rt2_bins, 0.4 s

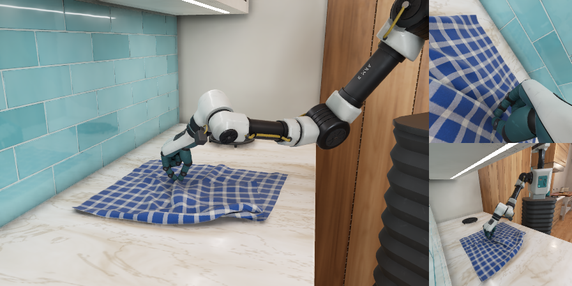R 469 -504 29, -14 -19 -97, 79 -62 1, 0, tips 17 40 123, 18 55 124, 7 45 63, -11 43 56, -22 42 51. Camera 825 321 376, -47 -84 -27, -87 49 0

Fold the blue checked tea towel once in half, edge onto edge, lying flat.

0 125 124 133 128 128 128 255 128 128 128 128 128 128 128 128 128 128 128 128 128 128 128
